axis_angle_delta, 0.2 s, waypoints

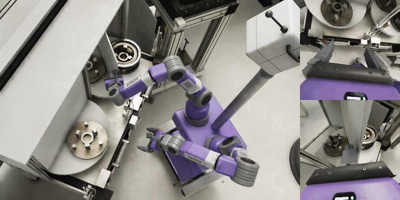R 420 -473 953, -25 -85 -47, -97 23 9, 0. L 415 -75 916, 33 -55 -77, -80 -59 8, 94. Camera 725 246 2221, -30 -35 -89, -88 45 12

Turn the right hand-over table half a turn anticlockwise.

right position: -0.7 0.8 -0.1; rotation: -0.13 -0.23 -0.96 1.6; gripper: 0.5
left position: 0.0 0.1 0.0
